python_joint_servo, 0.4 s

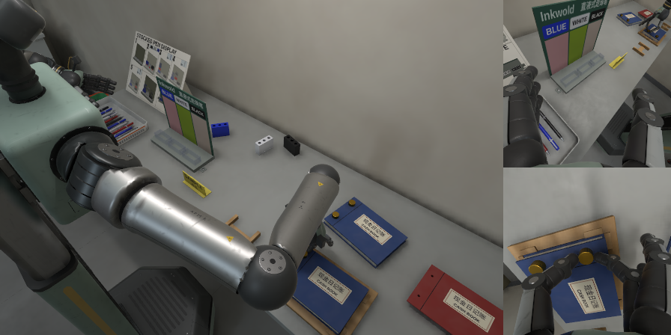R joints 49 77 -59 102 -82 -10 121, 420 -472 54, 0 0 -100, 99 -15 0, 20, tips 0 -21 144, 23 78 145, 0 17 146, -23 82 144. L joints -57 42 80 129 -77 37 144, 300 399 262, 54 -66 -51, -71 -69 14, 126, tips 0 76 145, 23 -74 147, 0 -74 147, -23 -74 147. Torso joints 730. Base. Camera -13 -738 900, 48 52 -71, 72 -70 -4
right.servo_j([0.850, 1.343, -1.036, 1.785, -1.437, -0.181, 2.113])
right.gripper.move(0.020)
right.move_thumb(0.000, -0.021, 0.144)
right.move_index(0.023, 0.078, 0.145)
right.move_middle(0.000, 0.017, 0.146)
right.move_ring(-0.023, 0.082, 0.144)
left.servo_j([-0.989, 0.732, 1.390, 2.256, -1.350, 0.638, 2.511])
left.gripper.move(0.126)
left.move_thumb(0.000, 0.076, 0.145)
left.move_index(0.023, -0.074, 0.147)
left.move_middle(0.000, -0.074, 0.147)
left.move_ring(-0.023, -0.074, 0.147)
torso.move(0.730)
base.move(0.000, 0.000, 0.000)

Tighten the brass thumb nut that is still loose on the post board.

right.servo_j([0.908, 1.349, -1.102, 1.786, -1.426, -0.164, 1.370])
right.gripper.move(0.039)
right.move_thumb(0.000, -0.030, 0.145)
right.move_index(0.023, 0.098, 0.133)
right.move_middle(0.000, 0.026, 0.146)
right.move_ring(-0.023, 0.096, 0.134)
